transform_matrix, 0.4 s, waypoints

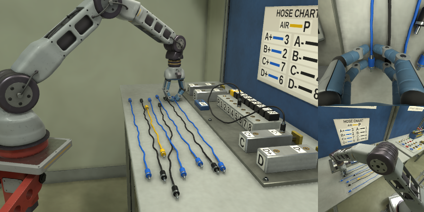R 812 -444 15, 0 -1 -100, -41 91 -1, 6, tips 18 -10 147, 18 12 147, -18 14 147, -18 -14 147. Base. Camera -469 -620 402, 93 18 -32, 19 -98 0
matrix: -0.912 -0.409 -0.001 0.812 -0.409 0.912 -0.008 -0.444 0.004 -0.006 -1.000 0.015; gripper: 0.006; thumb: 0.018 -0.010 0.147; index: 0.018 0.012 0.147; middle: -0.018 0.014 0.147; ring: -0.018 -0.014 0.147
base: 0.000 0.000 0.000

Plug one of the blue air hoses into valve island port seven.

matrix: -0.913 -0.408 -0.007 0.812 -0.408 0.913 -0.009 -0.444 0.010 -0.006 -1.000 0.012; gripper: 0.000; thumb: 0.018 -0.002 0.147; index: 0.018 0.006 0.147; middle: -0.018 0.016 0.147; ring: -0.018 -0.015 0.146
base: -0.001 0.000 0.000
